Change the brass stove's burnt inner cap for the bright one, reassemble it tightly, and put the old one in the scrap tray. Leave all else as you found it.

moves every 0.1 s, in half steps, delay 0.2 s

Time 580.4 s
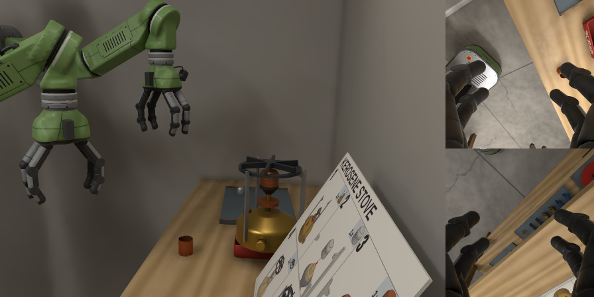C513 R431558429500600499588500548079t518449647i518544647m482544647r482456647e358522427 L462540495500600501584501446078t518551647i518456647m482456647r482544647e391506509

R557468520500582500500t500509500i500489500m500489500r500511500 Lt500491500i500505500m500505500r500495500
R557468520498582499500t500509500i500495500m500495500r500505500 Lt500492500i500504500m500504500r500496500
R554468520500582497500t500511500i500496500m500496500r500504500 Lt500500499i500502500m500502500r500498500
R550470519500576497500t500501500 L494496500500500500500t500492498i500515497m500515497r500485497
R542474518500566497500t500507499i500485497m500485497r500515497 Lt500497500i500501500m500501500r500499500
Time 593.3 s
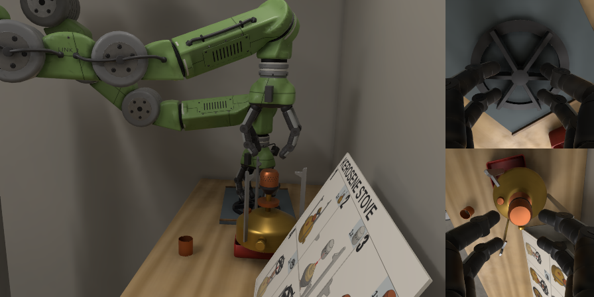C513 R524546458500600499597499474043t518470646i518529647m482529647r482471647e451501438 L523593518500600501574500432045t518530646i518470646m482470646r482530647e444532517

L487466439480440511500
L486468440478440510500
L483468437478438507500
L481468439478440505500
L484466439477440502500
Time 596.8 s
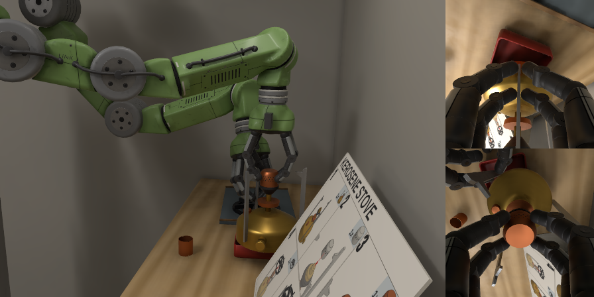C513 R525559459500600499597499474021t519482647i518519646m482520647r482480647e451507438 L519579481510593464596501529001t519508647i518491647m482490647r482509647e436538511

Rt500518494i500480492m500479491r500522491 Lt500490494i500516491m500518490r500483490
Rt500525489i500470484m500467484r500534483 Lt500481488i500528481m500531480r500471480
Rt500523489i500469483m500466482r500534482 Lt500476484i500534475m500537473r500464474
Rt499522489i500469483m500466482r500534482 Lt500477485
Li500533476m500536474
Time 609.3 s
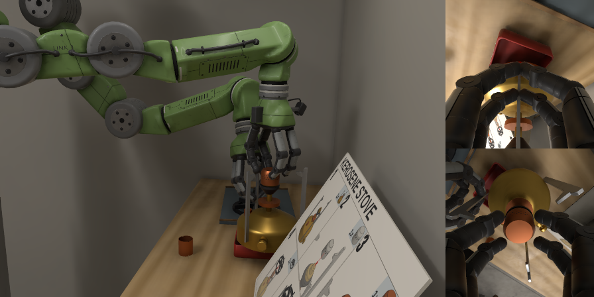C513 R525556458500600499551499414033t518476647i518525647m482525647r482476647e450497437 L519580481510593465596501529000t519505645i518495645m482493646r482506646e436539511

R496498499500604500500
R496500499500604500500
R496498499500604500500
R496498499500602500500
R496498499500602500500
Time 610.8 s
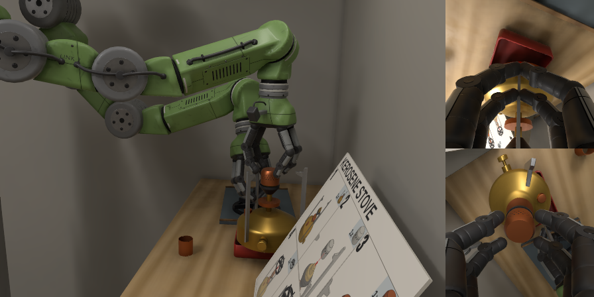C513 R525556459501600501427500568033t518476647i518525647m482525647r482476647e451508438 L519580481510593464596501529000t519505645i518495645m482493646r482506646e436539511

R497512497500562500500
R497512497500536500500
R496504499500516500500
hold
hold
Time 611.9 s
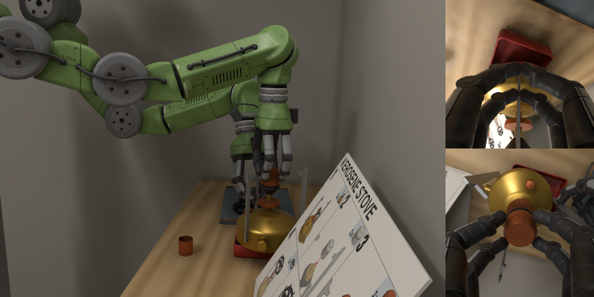C513 R525558459501600500479500598027t518479647i518522647m482522647r482479647e451510438 L519580481510593464596501529000t519505645i518495645m482493646r482506646e436539511

Rt500501499i500498499m500498499r500502499
Rt500511495i500484493m500483493r500516493
Rt500520490i500470485m500469485r500529485
Rt500523489i500466482m500465482r500534482
hold
Rr500534482
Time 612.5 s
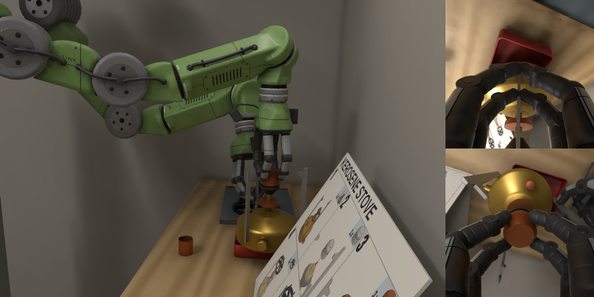C513 R525559459501600500479500598016t519485645i518517646m482518646r482483646e451510438 L519580481510593464596501529000t519505645i518495645m482493646r482506646e436539511

Rt499521489i500468482m500466482r500535481
Ri500467481m500466481r500536480
Rt498521489i500466481m500465481
Ri500466480m500464480r500537479
Rt498522488i500465479m500464479r500537478
R496496499500476500500
R496496499500432500500r500536479
R494494500500402500500
R494494500500392500500
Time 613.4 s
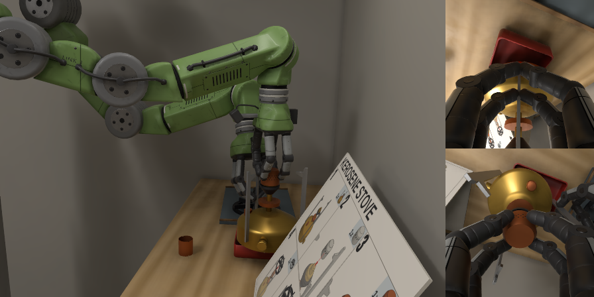C513 R525559459500600500466500594013t520487645i518516645m482517645r482483645e451510438 L519580481510593464596501529000t519505645i518495645m482493646r482506646e436539511

R494494500500390500500
R496494499500390500500
R496494499500390500500
R494494500500390500500
R494494500500390500500
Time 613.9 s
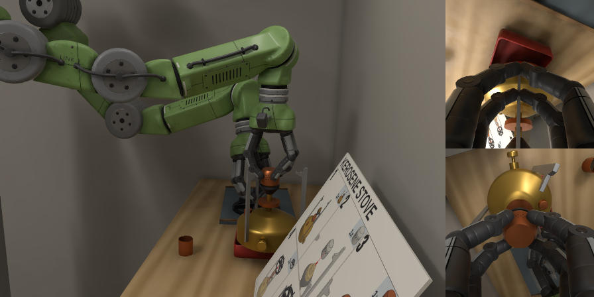C513 R525559459499600501401499513013t520487645i518515645m482517645r482483645e451507438 L519580481510593464596501529000t519505645i518495645m482493646r482506646e436539511

R496494499500390500500
R496494499501390498500
R496494499501390498500
R496496499500390500500t498521489i501465480m501465480r501537479
R494496500498390499500i501465480m501465480r501537479
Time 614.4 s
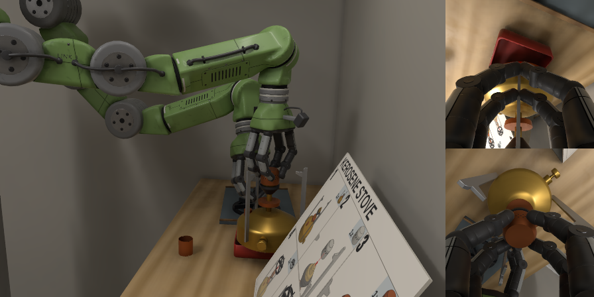C513 R525559459499600500437500422013t520487645i518515645m482516645r482483645e450504438 L519580481510593464596501529000t519505645i518495645m482493646r482506646e436539511

R494496500500390500500i501465480m501464480r501537479
R493496499500390500500i501465480m501464480r501537479
R494496498500390500500i501465480m501464480r501537479
R494496498500390500500i502465480m502465480r501537479
R494494498500414500500i502465480m502465480r502537479
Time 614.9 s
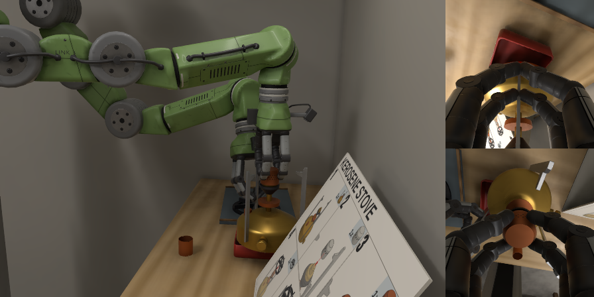C513 R525559459500600499523499403013t520487645i518515645m482516645r482483645e450501438 L519580481510593464596501529000t519505645i518495645m482493646r482506646e436539511

R494492498500456500500i502465480m502465480r502537479
R494490498i502465480m502464480r502537479
R496490499i502465479m502464479r502537478
R496490499t497521489i502465479m502464479r502537478
R496488499i502465479m502465479r502537478
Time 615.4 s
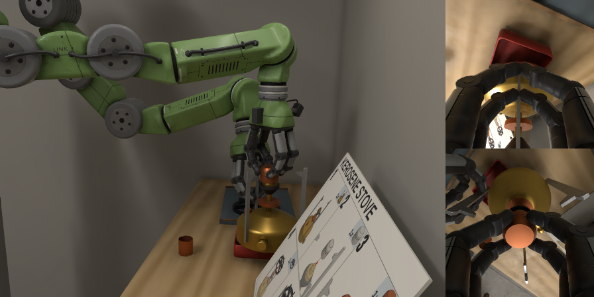C513 R525557459500600499567499425013t520487645i518515645m482516645r482483645e450498438 L519580481510593465596501529000t519505645i518495645m482493646r482506646e436539511

R496490499i502465479m502464479r502537478
R497494497i502466480m502464479r502537478
Ri502467480m502464479r502537478
Ri502467480m502464479r502537478
Ri502467480m502464479r502537478
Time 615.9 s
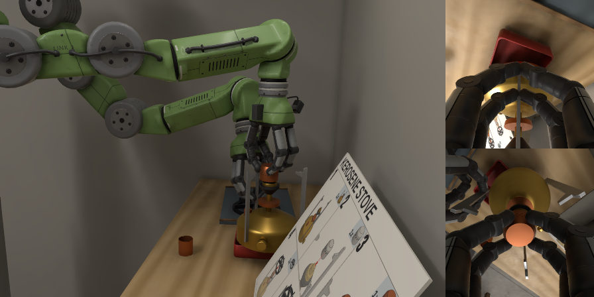C513 R525556459500600499566499425011t520487645i518514645m482517645r482483646e450497438 L519580481510593464596501529000t519505645i518495645m482493646r482506646e436539511

Rt498518491i502466480m502464479r502537478
R494496500i502466480m502464478r502537478 Lt500478486
R494482500i502466480m502464478r502537478 Lt500486491i500523485m500526483r500475484
R496464499i502466479m502464478r502537478 Lt500505499i500500497m500503496r500498496
R495446490503502500500i502466479m502464478r502537478 Lt500520502i500481502m500483501r500518501
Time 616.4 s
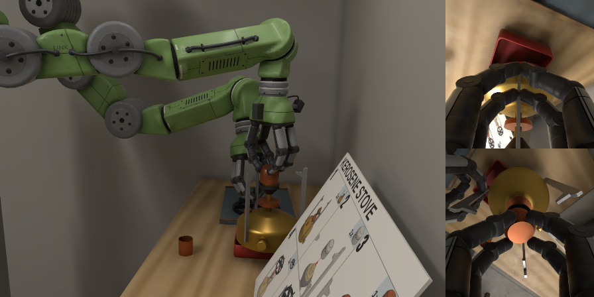C513 R525555458500600498566499425010t519489644i518515645m482517646r482483646e450497438 L519580481510593464596501529000t519505645i518495645m482493646r482506646e436539511

R490440478503506500500i502466479m502464478r502537478 L498494499t500521502i500477503m500479501r500522501
R481458449500514500500i502466480m502464478r502537478 L497474500507500501500i500480503m500479501r500522502
R473484421499522502500i503466480m503464478r502537478 L494452500513500503500m500490501r500510501
R466498405499526502500t498517492i503466480m503464478r503537478 L495426493517500504500m500498500
R461500401499528502500i503466480m503464478r503537478 L499412483522500508500r500499500
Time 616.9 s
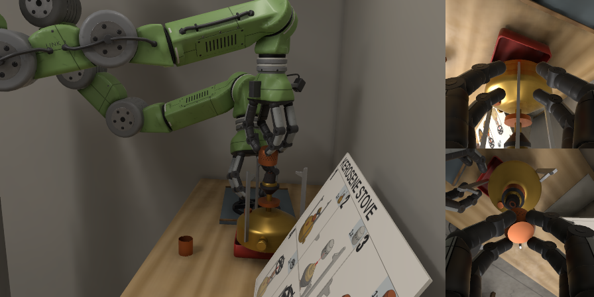C513 R522544452501600499561499421010t519489644i518515645m482517646r482483646e448493435 L519576482510594467596500529035t519526646i518475647m482473646r482527647e436538511

R461500401500528503500i503466480m503464478r503537478 L502408470526500509500
R464498403500528503500i503466480m503463478r503537478 L506410463526500509500
R470498419499522502500i503466480m503463478r503537478 L512430449525500508500
R477500441499516502500i503466480m503463478r503537478 L518454436523500507500
R486500467499510502500i503466479m503463477r503537478 L515474439520500507500
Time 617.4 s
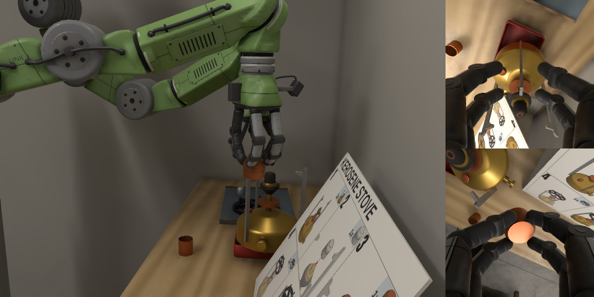C513 R514543426500600500540500408010t519489644i518515645m482517646r482483646e439498422 L520554476504599487595500530038t519527646i518473647m482472647r482528647e446526502

Ri503466479m503463477r503537478 L512486449515500505500
Rt497516492i503466479m503463477r503537478 L505492473507500501500
Ri503466479m503463477r503537478 Le504478493
Ri503466479m503463477r503537478 Le500486500
Ri503466479m503463476r503537477 L495498503
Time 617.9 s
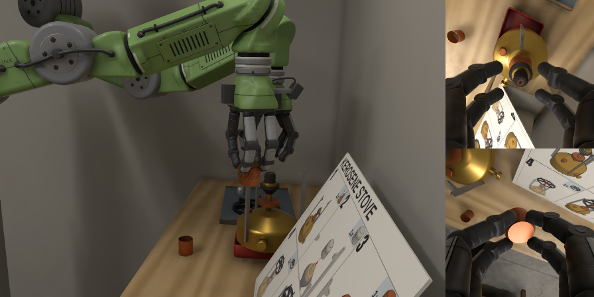C513 R512544420500600499534500406010t519489644i518515645m482517646r482483646e436499419 L524550463499600501595501530038t519527646i518473647m482472647r482528647e454512490

Ri503466479m503463476r503537477 L496498502500500500500
Ri503466479m503463476r503537477 L497498500
Ri503466479m503463476r503537477
Ri503466479m503463476r503537477
Ri503466479m503463476r503537477
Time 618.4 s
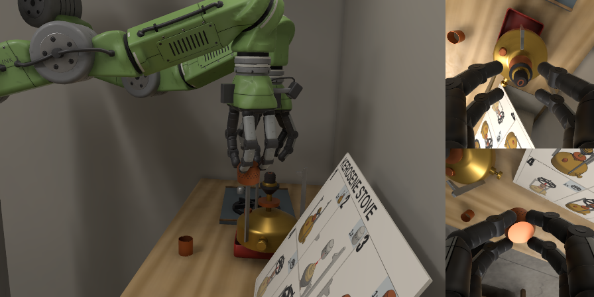C513 R512543420500600499534499406010t519489644i518515645m482517646r482483645e436498419 L523549463499600500595501530038t519527646i518473647m482472647r482528647e454511490

Ri503466479m503463476r503537477 L496498505
R496498505t497515493i503466479m503463476r503537478 L495498506
Ri503466479m503463476r503537478
Ri503466479m503463476r503537477
Ri503466479m503463476r503537477
Ri503466479m503463476r503537477
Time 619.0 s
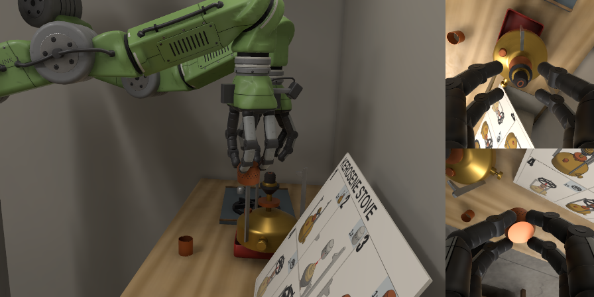C513 R512543421500600499534499406010t519489644i518515645m482517646r482483646e436499419 L523550464499600500596501530038t519527646i518473647m482472647r482528647e454511490

Ri503466479m503462476r503537477 L497506500
Ri503466479m503462476r503537477 L500522500
Ri503466479m503462475r503537477 L501530498
Ri504466479m503462475r503537477 L498528499500498500500
Ri504466479m503462475r503537477 L497522500
Ri504466479m503462475r503537477 L496522502
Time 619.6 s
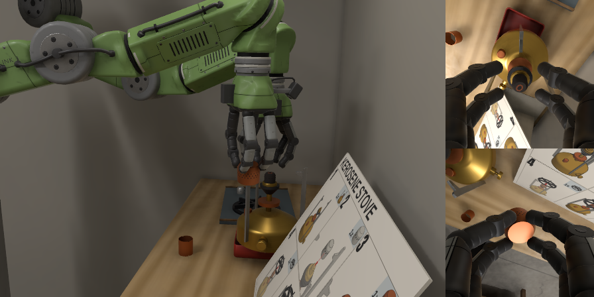C513 R512543421500600499534499406010t519489644i518515645m482517646r482483645e436499419 L524555463499600501595501530038t519527646i518473647m482472647r482528647e454513490

Ri504466479m503462475r504537477 L496518502
Ri504466479m504462475r504537477
Ri504466479m504462475r504537477
Ri504466479m504462475r504538477
Ri504466479m504462475r504538477
